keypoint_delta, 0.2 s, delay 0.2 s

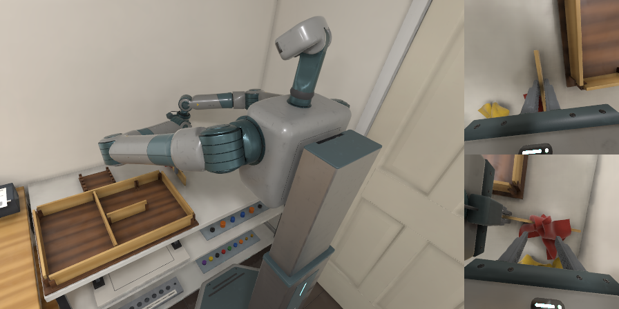R -207 769 1144, -17 98 -12, -60 0 80, 70. L -175 824 1027, 0 100 0, -83 0 -56, 14. Base. Camera 855, 7 56 83, 99 -12 0

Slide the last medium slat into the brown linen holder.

L500500499511500508489500493 B500500500
